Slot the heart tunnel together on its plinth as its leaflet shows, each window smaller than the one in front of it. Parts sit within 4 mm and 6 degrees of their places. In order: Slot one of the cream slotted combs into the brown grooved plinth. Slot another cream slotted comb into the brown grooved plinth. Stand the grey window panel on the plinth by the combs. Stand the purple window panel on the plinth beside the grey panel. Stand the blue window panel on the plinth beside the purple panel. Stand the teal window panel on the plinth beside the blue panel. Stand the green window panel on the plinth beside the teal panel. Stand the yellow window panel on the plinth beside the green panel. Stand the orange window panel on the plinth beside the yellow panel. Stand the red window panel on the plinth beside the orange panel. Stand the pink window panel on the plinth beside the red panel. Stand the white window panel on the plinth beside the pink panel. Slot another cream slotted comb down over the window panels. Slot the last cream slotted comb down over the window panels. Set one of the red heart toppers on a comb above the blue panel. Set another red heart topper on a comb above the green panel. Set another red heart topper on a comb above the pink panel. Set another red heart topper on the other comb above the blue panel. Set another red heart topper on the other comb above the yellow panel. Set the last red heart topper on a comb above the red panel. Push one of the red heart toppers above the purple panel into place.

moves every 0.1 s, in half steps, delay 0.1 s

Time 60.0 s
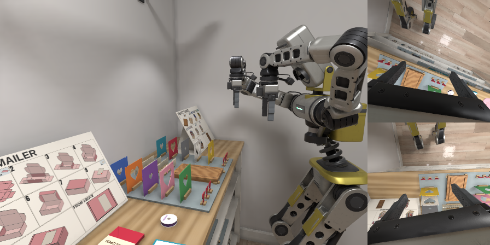C510 R567531536500600500483500401110e597509593 L584537469500600500484500401110e614481403

hold
R500494500 L500494500
R500482500e500482500 L500482500e500482500
R500466500e500464500 L500466500e500464500
R500454500e500456500 L500454500e500456500
R500450500e501454498 L500450500e502456501
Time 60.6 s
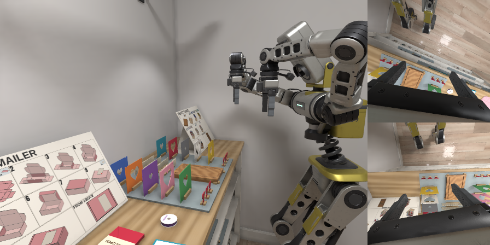C510 R567524536500600500483500401110e597502593 L584530469500600500484500401110e614474404

R500454500e501456498 L500454500e502458501
R500460500e500460500 L500460500e500460500
R500466500e499464502 L500466500e498462499
R500478500e498472504 L500478500e496468498
hold
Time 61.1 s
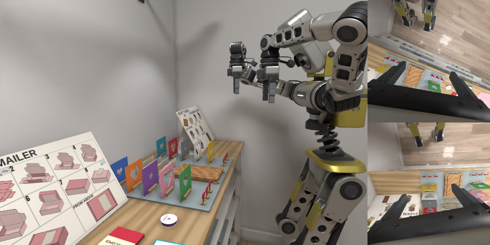C510 R567514536500600500484500401110e597491593 L584519469500600500484500401110e614463404

hold
hold
hold
hold
hold
L497498497500498500500
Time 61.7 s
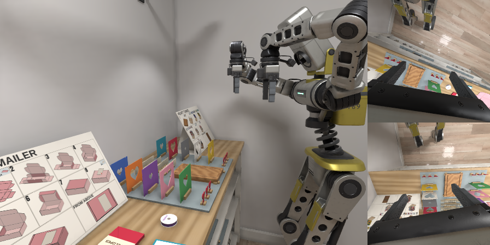C510 R567514536500600500483500401110e597491593 L584519469500600500484500401110e614463403

L496498489499496502500
L493498481501492503500e515504487
L491496472501490503500
L488496464502488505500e526508477
L486496458502484505500
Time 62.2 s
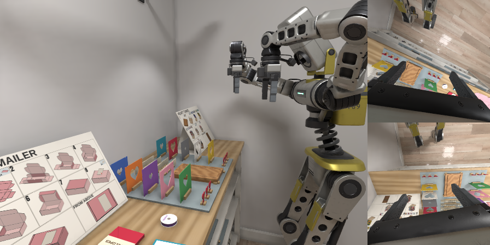C510 R567514536500600500484500401110e597491593 L582519464498600501490501400110e616464401

L487496452502482505500e533516471
L487500448505480504500e539522467
L490502445506480505500e540528466
L494506442507480503500e539534463
L496510441508480502500e535542463
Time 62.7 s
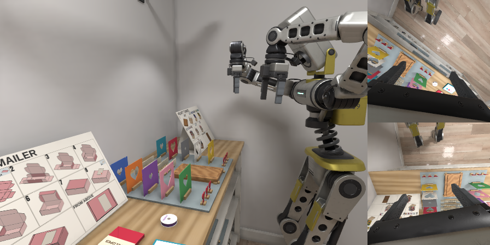C510 R567514536500600500483500401110e597491593 L579519450493600505508505401110e626470392

L497516444508480502500e532548464
L498524451509482500500e527554466
L500530456510486498500e521560468
L501534465512488497500e516564470
L500538476512492497500
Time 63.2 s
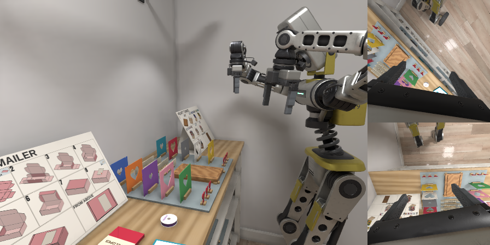C510 R567514536500600500483500401110e597491593 L579526435492598515526517405110e635489380

L500542487511496494500
L498544499510500493500e487564485
R500500500 L498544508509504495500e478564490
L496542518507508494500e469562495
L495540526504512495500
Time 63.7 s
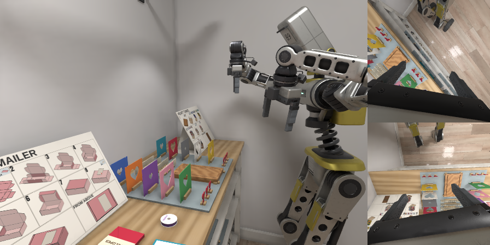C510 R567514535500600500483500401110e597491593 L578538436497597525525525407110e630507376

L495538531500514496500e451552506
L495530535499518497500e445546510
L493528539496518498500e445532514
Re501504498 L495524540494518499500e446518517
L496520538491520500500e447510520
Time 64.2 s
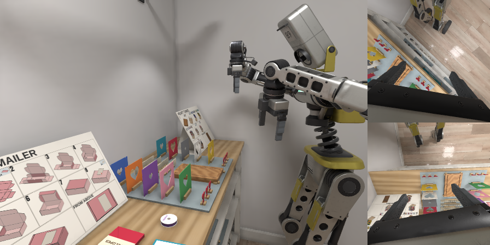C510 R567514536500600500483500401110e597491593 L576547445503597523511523403110e617517379

L495512535488522503500e443502524
Re501502498 L494510532488520503500e450494523
L497512525488516503500e458494520
L495506520487514505500e462490520
L496504518489514506500
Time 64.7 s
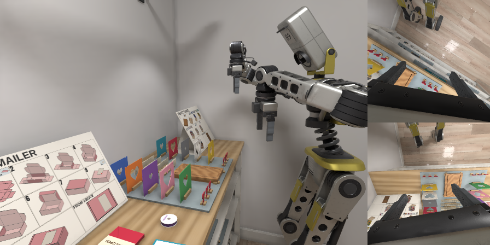C510 R567514536500600500484500401110e597490593 L575550453503599510493511401110e603516386

L498504514489512504500e473488516
L496504509489510504500
L495502506491508505500e484486510
Re502506496 L498502504494504504500
L498500504497502503500e493490506
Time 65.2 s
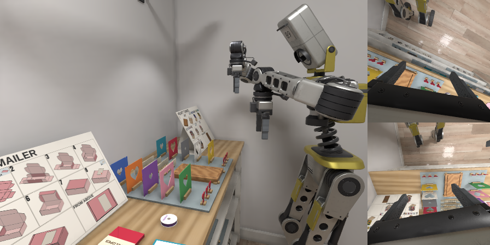C510 R567514536500600500483500401110e597490594 L574551456500600501485501401110e597514389

Re502504496 L499500502498502499500
Le500492500
Re502506496 L500502500500500500500
L500498500e503494499
hold
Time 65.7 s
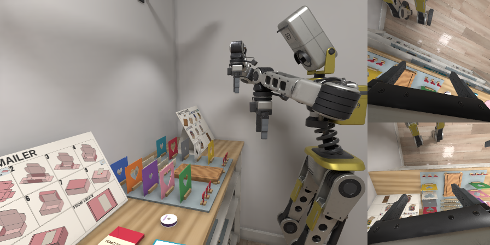C510 R567514536500600500483500401110e597491593 L574551456500600500484500401110e596514390

B500500502
B501500507
B502500516
B504500525
B505500533
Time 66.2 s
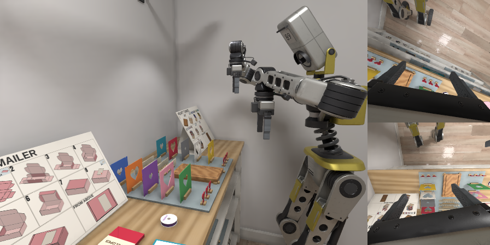C510 R565514531500600500488500401110e592491590 L575551452500600500488500401110e601513387

R499500497 B506500541
L501500498 B506500549
B507501556
B509501561
B510501566
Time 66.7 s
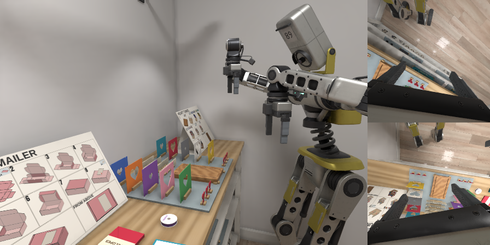C510 R557514512500600500508500400110e572491575 L583551436500600500508500400110e621513377

B510500571
B510500575
B510501578
L501500498 B511501580
B511501580
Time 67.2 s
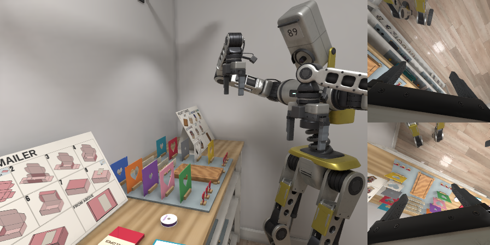C510 R553514481500600500536500407110e549491546 L600551416500600500536500407110e654513371

B511501579
R500500500 B511501578
B510501576
B510501573
B509500569
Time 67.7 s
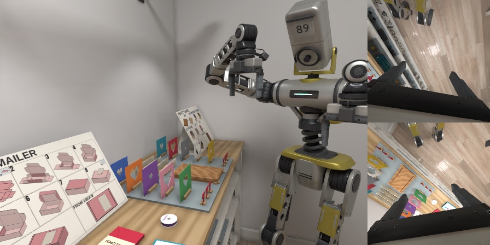C510 R558514452500600500560500420110e538491517 L620551402500600500560500420110e681513373

B509500564
L499500502 B508500558
B507501552
B506501545
L500500500 B505500537
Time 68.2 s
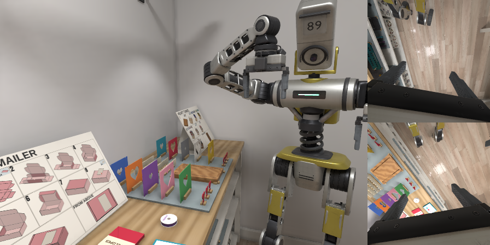C510 R568514428500600500578500437110e533491483 L641551395499600500578500437110e710513383

R499500502 B504500528
L497500501 B503500520
B502500512
R499500502 L498500499 B503500504
B512500500
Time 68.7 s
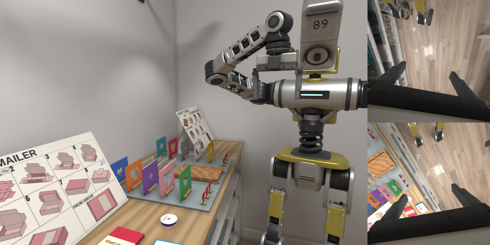C510 R572514423500600500582500442110e533491474 L646551394500600500582500442110e716513386

B528500499
B542500499
B551500499
B554500500
B550500500
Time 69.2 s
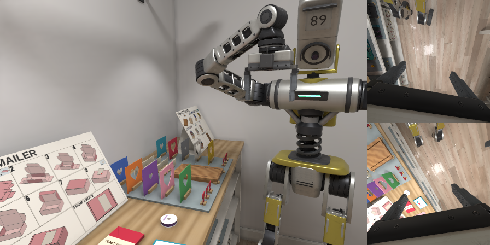C510 R560514407500600500581500442110e523491461 L634551378500600500582500442110e706513372

B540500500
B526500500
B510500499
B502500491
B502500476
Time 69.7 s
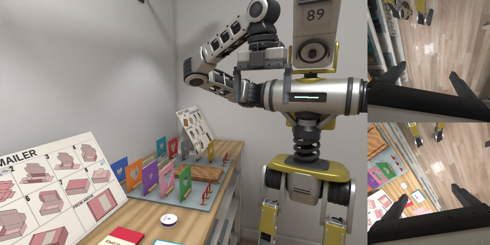C510 R550514395500600500581500441110e512491447 L625551365500600500581500441110e694513356

B506499460
R495502497 B509499447
L496500500 B510500438
R499500502 B511500434
B511499436
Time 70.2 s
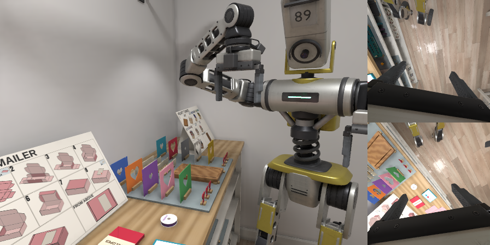C510 R534514408500600500567500426110e508491467 L601551363500600500567500426110e667513340

B510499442
B508500452
B505500466
L504500500 B503500483
hold
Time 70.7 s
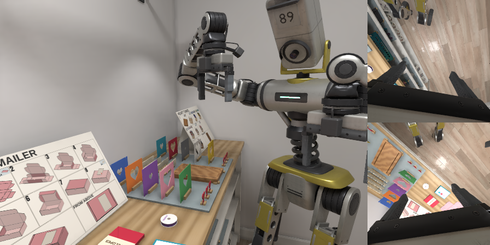C510 R524514420500600500554500416110e507491482 L582551365500600500555500416110e644513332

R501500498 L503500499 B500500500
B500500498
B501500495
R500500500 B501500494
B501500492
